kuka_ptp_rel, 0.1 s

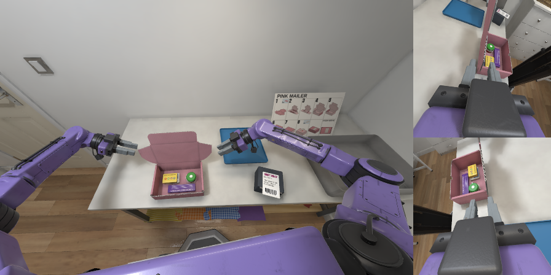R joints 57 63 107 102 -37 -63 -49, 487 -142 172, 1 82 -58, 99 -9 -11, 26. L joints 74 56 91 65 3 -100 -65, 542 264 195, -14 -89 -44, -99 9 13, 30. Torso joints 815. Base. Head -9 50. Camera 127 -14 726, 63 -10 -77, -16 -99 0

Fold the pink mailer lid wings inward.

R: PTP_REL {A1 -0.51, A2 -1.99, A3 0.43, A4 -2.85, A5 2.27, A6 -0.50, A7 -2.12}
L: PTP_REL {A1 0.01, A2 -0.22, A3 -0.02, A4 -0.25, A5 0.00, A6 -0.05, A7 0.05}
